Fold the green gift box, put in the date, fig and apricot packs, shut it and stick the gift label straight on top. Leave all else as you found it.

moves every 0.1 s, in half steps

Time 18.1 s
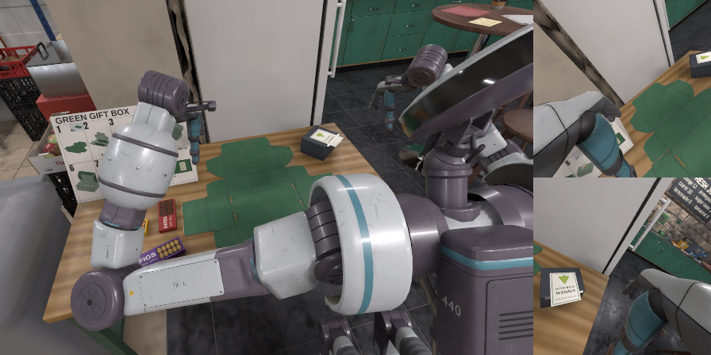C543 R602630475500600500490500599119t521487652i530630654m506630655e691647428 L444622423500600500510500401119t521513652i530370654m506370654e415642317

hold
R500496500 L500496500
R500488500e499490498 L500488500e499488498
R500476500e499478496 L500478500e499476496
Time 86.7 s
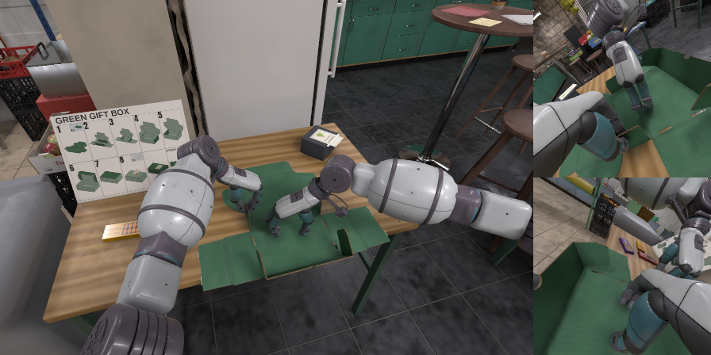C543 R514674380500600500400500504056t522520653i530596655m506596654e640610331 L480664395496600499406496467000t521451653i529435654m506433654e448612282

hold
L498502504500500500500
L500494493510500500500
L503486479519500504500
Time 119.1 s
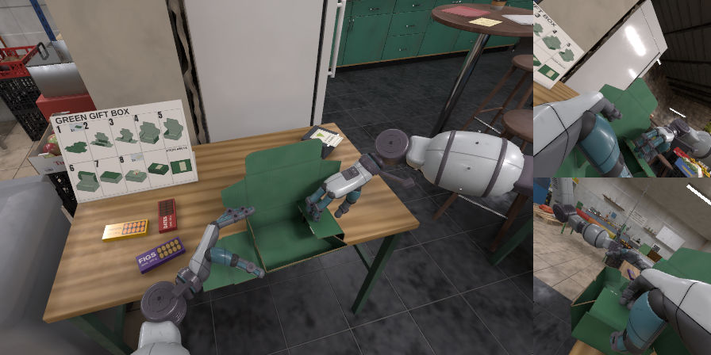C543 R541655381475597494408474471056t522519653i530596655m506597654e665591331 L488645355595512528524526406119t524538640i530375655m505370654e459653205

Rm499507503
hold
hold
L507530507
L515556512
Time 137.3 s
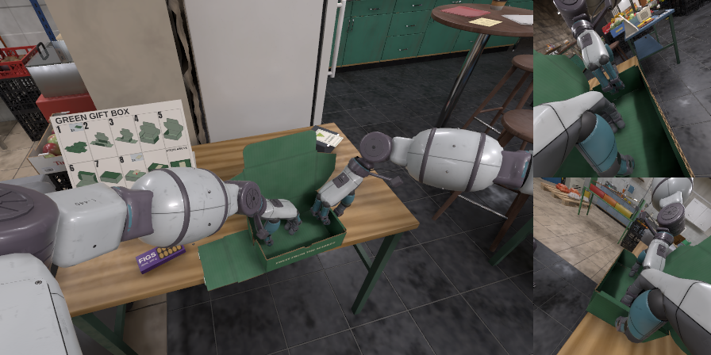C543 R546666386499600501406500466005t522547651i528572654m506574654e657588336 L507674376500600500418500443055t521481653i529406654m506405654e428557289

R499546498e499510498
hold
Lt501495500
Li501501500m500499500
Lt501496500
Rt503518493i501489496m500494498 Li501500501
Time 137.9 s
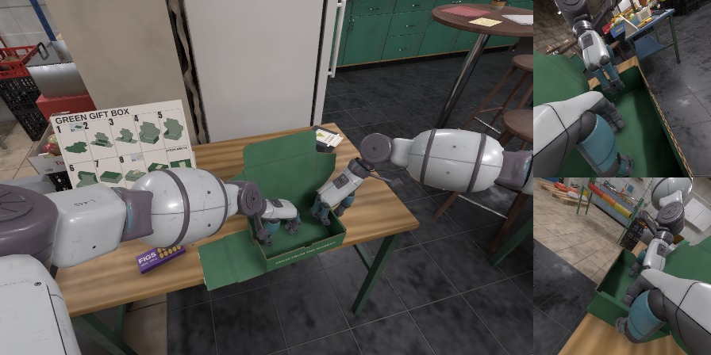C543 R546667386499600501405500467005t521546651i528571653m506573653e657587336 L507674376500600501418500443055t521481652i529405654m506405654e428557289

Rt500502500i500499500m500499500 Lt501495501i501501501
Rt500499500i500501500m500501500 Lt501494500i501502500m500501500
hold
Ri500500499m500501500 Li500502500
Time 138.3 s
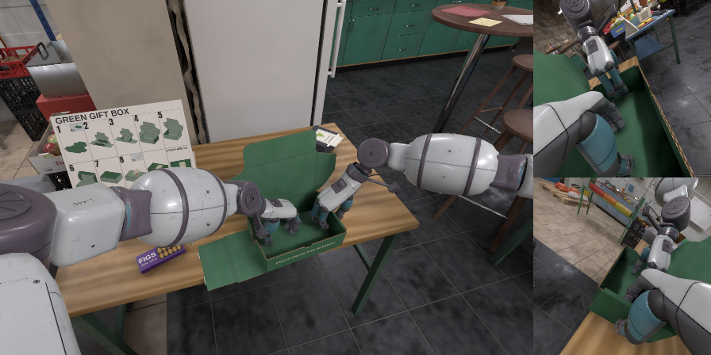C543 R545671386500600500406500467011t520542652i528574653m506575653e657589336 L507674376500600500418500443055t521481652i530405654m506405654e427557289

Rt500501499i499500500
Rt500498500i499503500m500504500
Rt501490500i501509500m500509500 Lt500495500m500499500
Rt501484501i501515501m500514501 Li500501501
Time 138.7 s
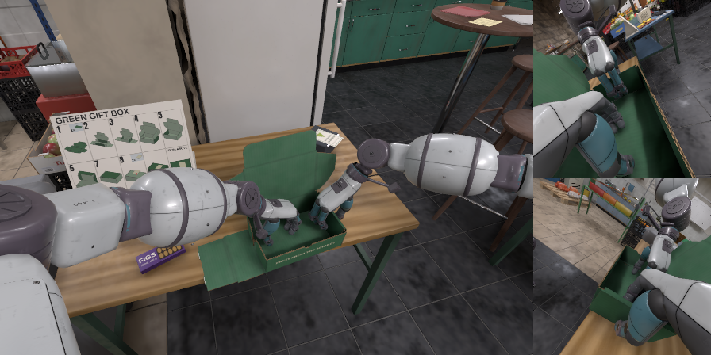C543 R545671386500600501406500467020t521539652i527579653m506580654e657589336 L507674376500600500418501443055t521481652i529405654m506406654e427557289

Rt501486501i502518500m500516500 Lt500496501
Rt500492501i503515500m500513500
R499508503i502505501m500508500
R499496503i500496501 Li500499500
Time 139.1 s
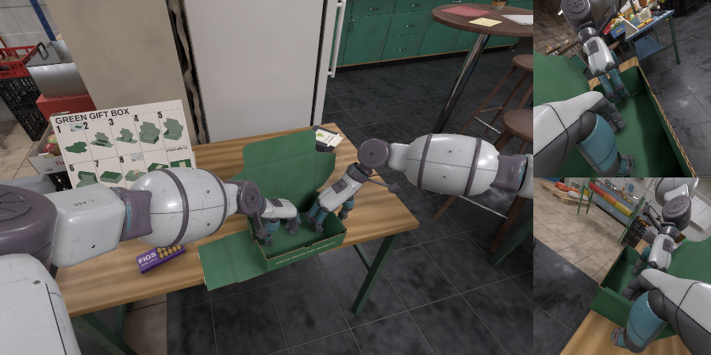C543 R546671386500600501406500467052t521526653i530598654m506598654e657589336 L507674376501600500418501443055t521482653i529406655m506405654e427557289

R499472503i499493500m500499500 Lt500497500
R499446506i500493499m500495500
R499430506i500495499m500493500
R506432508i500496500m500494500e516464506
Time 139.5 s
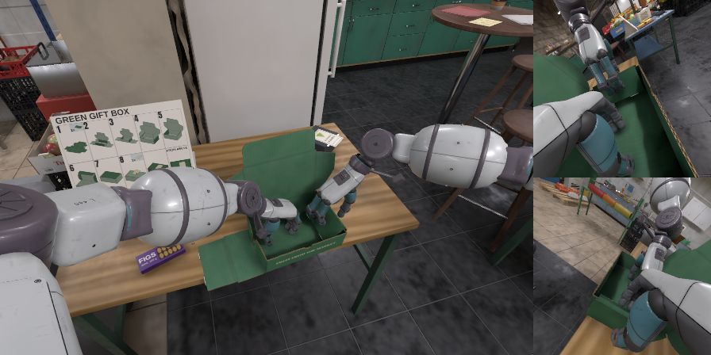C543 R546661385500600501406500467047t521525653i530591654m506594654e659585337 L507674376500600500418500443056t521482653i529406654m506405654e427557289

R519450514i500497500e518470502
R528476517i500500501e519482497 Lt500496500
R533498516i500501500e517494493
R528512517i500501500
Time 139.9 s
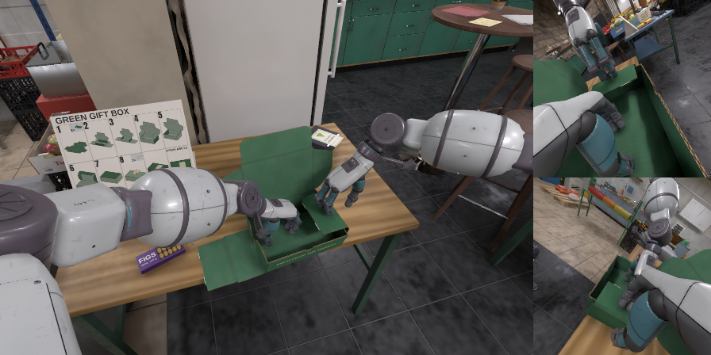C543 R551653387500600501406500467044t521525653i530590655m506591654e663580336 L507674376500600500418500443056t521482653i529406654m506405654e427557289

R515524512
R503536505
R501544504
R502540506
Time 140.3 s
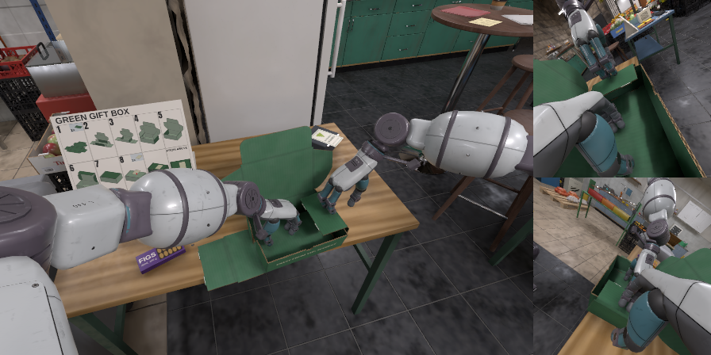C543 R552653388498600500405498467044t521525653i530591654m506590654e664582335 L507674376501600501418501443055t521481652i529405654m506405654e428558289

R503524505m500501501 Li501501500
R503508508i500500501
R502494506
R500488507m500500501 Lt501494500i500501500
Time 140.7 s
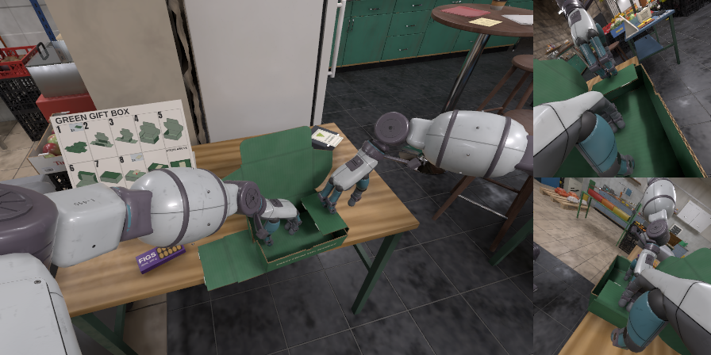C543 R553653388499600499405499467045t521525653i530591655m506591654e664581335 L507674376500600500418500443056t521482652i530406654m506405654e427557289

R499490506i500499501 Lt500492500i500502500m500501500
R498498504 Lt500491500i500503500
hold
Li500503500
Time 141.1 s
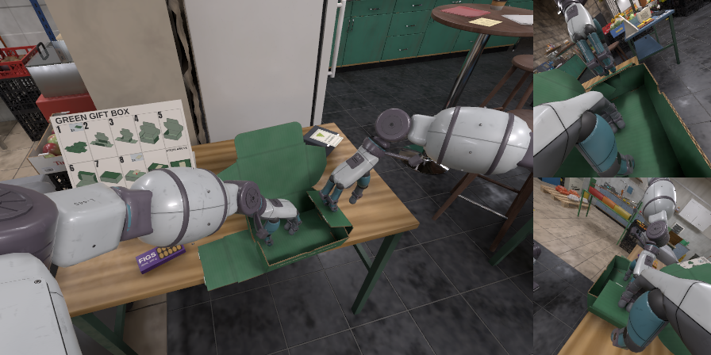C543 R553651388500600500405500467044t521525653i530590655m506591655e665580336 L507674376500600500418500443055t521481653i529406654m506406654e428557289

Ri500501499 Lt500494500i500502500
Lt500495500i500501500m500499500
R497510507 Lt500496500
R497512509 Li500500501
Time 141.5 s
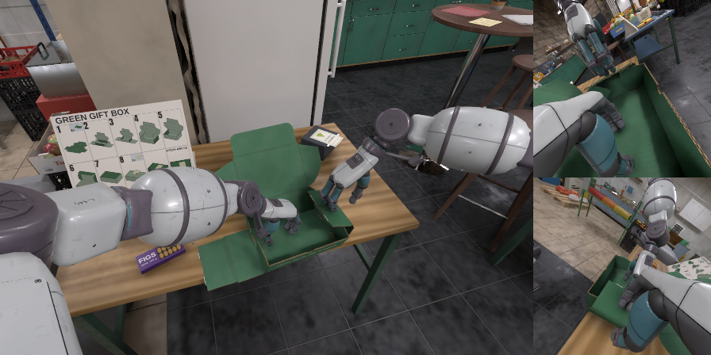C543 R553651389500600500406500467044t521525653i530590654m506591655e664580336 L507674376500600500418500443055t521481653i529406654m506405654e428557289

Re498496504
Ri500502500 Lt500494500i500501500
hold
hold
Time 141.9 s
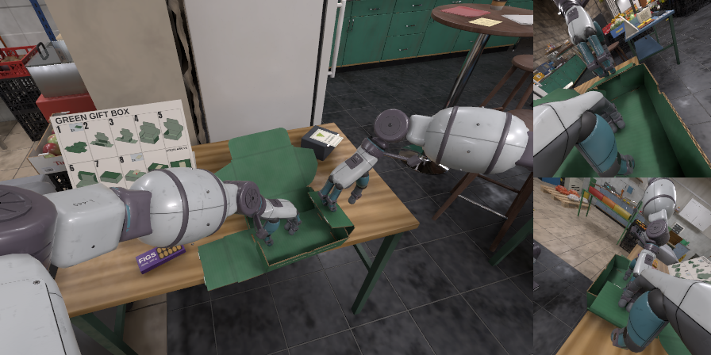C543 R553651389500600500406500467045t521525653i530591654m506591655e664580336 L507674376500600500418500443056t521481652i529406654m506405654e427557289

Rt500497500i500504500m500502499 L498512497t501492500i500504500m500503500e493508490
Rt500494500i500507500m500505499 L496484498502502496500t501479498i500512499m500507499e485492486
Ri500508500m500505500 L491448501t503467493i500521496m500511498e477474480
R497500499 L484416501503504498500t500505501i500497501m500499501e473458475
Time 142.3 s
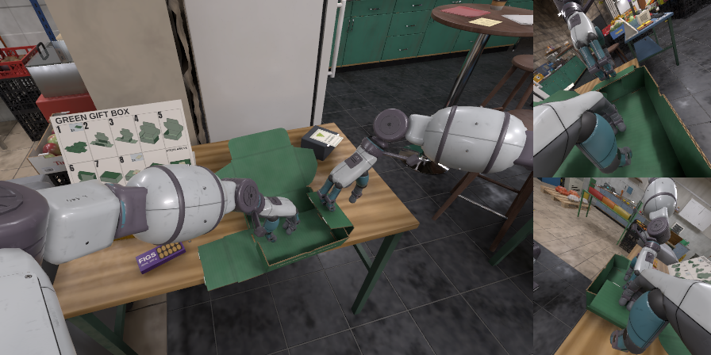C543 R553652390500600500406500467054t521521653i530596654m506595654e664580336 L506670376501600501418501443026t522461650i529418652m506412653e425554288

R486480497500504500500i499504500 L473408499502506499500t499516503e469460468
R469460497499510503500 L457416500500508500500e465472463
R444460492499514503500i500498501 L443432505503508501500e463484460
R422468488499516503500 L436436516511510502500e466488457
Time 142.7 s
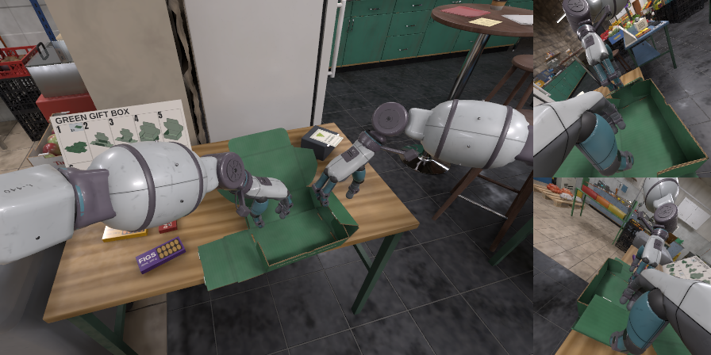C543 R547645389499600500404499473057t521520653i529599654m506596655e663577338 L498651377501600503415503448048t521476653i529408655m506407654e418547280

R404484483498516501500i500497500 L435456522519512507500e470496460
R399504476498514501500 L435476525526512509500e473504463
R399522472500514500500 L440496521528512510500e475516466
R405526477501514502500 L445498525528510510500
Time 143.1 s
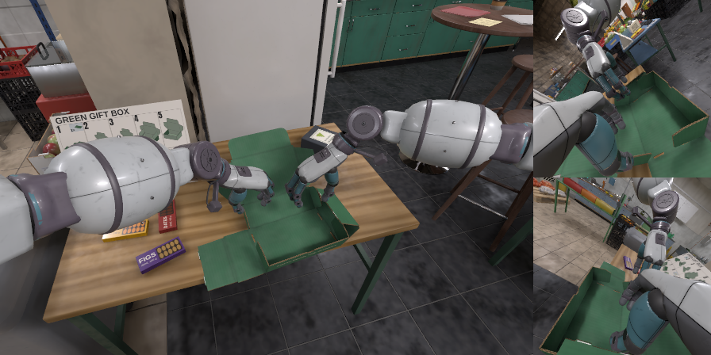C543 R526644385499600499401499483056t521519653i529596654m506596655e651578342 L485644382497598520410506456049t521477653i529408655m506407654e412547272

R428546483501512502500 L462514519519506507500
R458578488501512502500 L480536506509504503500
R483598497501510502500e483544492 L494530502
R498600504501508502500e488542489
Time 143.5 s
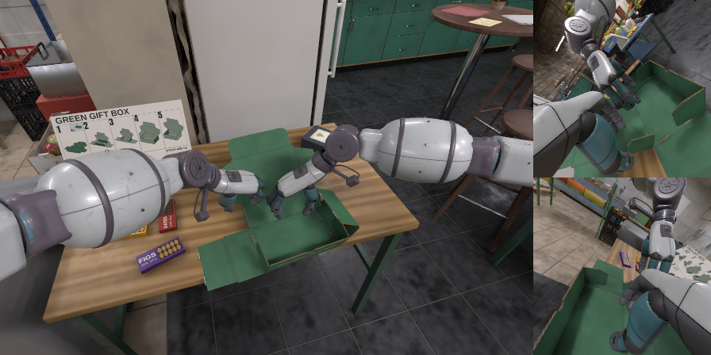C543 R515656382498600500400498492056t521519653i529596654m506596655e643584343 L479648385495595529409507460049t521477653i529408655m506407654e411552269

R502592503501506502500e489540488
R503582501
R503568501500502500500
R503556501
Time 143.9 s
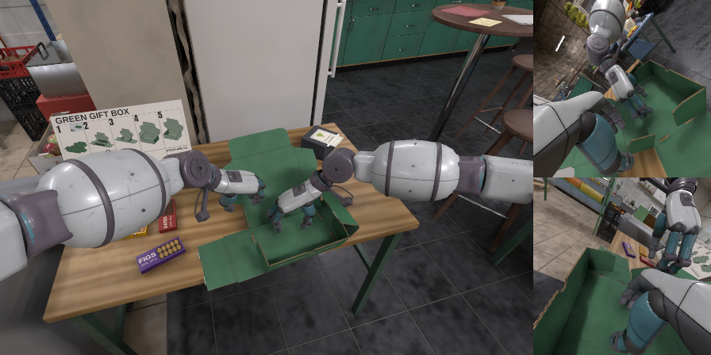C543 R516672383498600499400498494056t521519653i529596654m506596655e641591341 L479647385494595530409507460049t521477653i529408655m506407654e411552270

R501544502
R503546498t499501500
R503548498
hold
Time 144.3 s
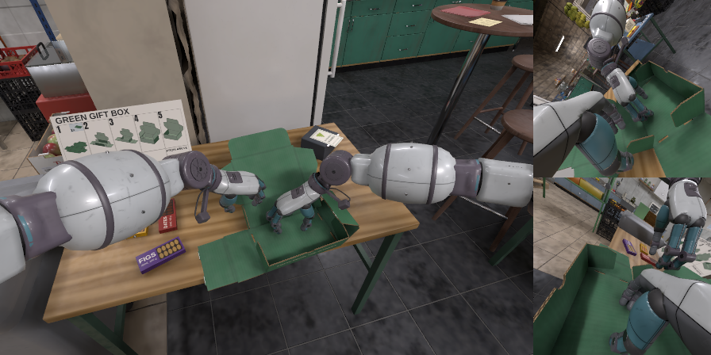C543 R515674383499600500400499495057t522518653i529596654m506596654e639592341 L480647384494595530409507460049t521477653i529408655m506407654e411552270

Rt500504500i501498500m500499500
Rt500510500i500495500m500498500
Rt500514499i500492499m500497499
hold
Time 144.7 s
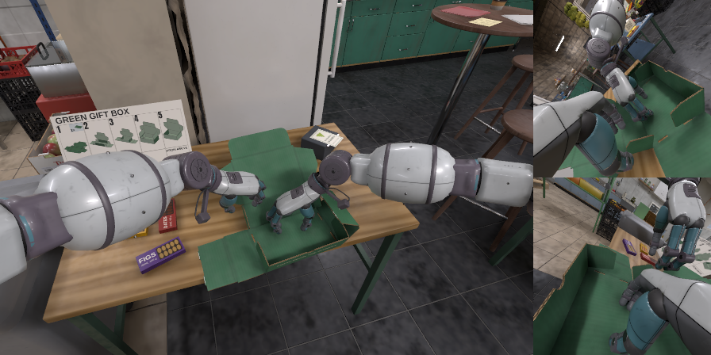C543 R515674383500600500400500495057t522517653i529595654m506594654e639592341 L480648384494595530409507460049t521477653i529408655m506407654e411552270

Rm500498500 L497502509
Rt500510499i500496500m500500501 L496504512
Rt500508500i500498500m500502500 L496504512
Rt500506500i500499500m500502500
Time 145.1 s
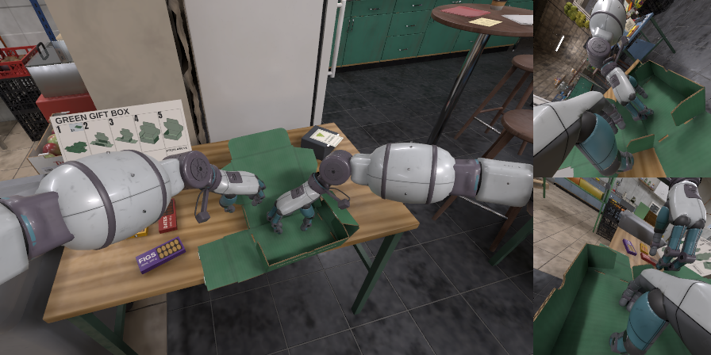C543 R515674383500600500400500495054t522518652i529594654m506592654e639592341 L479648385494595530409507460049t521477653i529408655m506407654e411553270

Rt500505501i500500501
Rt500504501m500502501
L497504507
Rt500504500i501501500 L498520508
Rt500503500 L500540510e508516509
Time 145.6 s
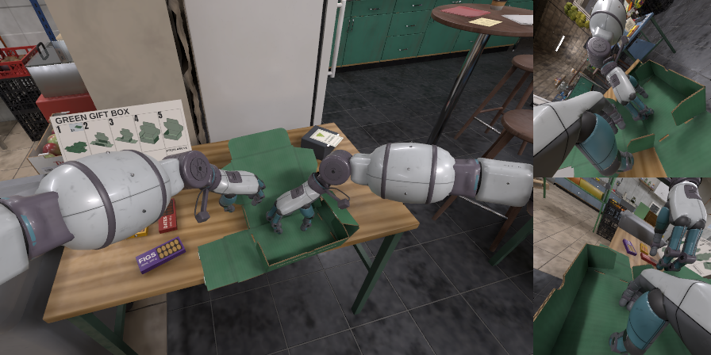C543 R515674383500600500400500495055t522518653i529593654m506595654e639592341 L479648385494595530409507460049t521477653i529408655m506407654e411553270

Ri500502500 L501556512e512524514
L501554512
Rt499506500i500500501m499500500 L500544507
Rt500508500i500499500
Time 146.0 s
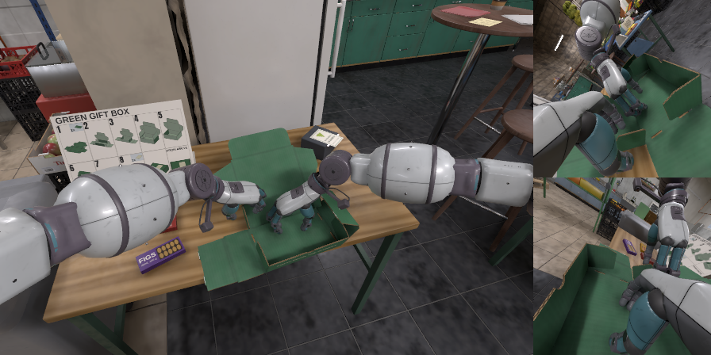C543 R515674383500600500400500495056t522518653i529593654m506595654e639592341 L480658386494595529409507460049t521477653i529408655m506407654e413559272

Rm500499500
Ri500499500
Rt500507500
L499506506
Rm500500501
L501508504
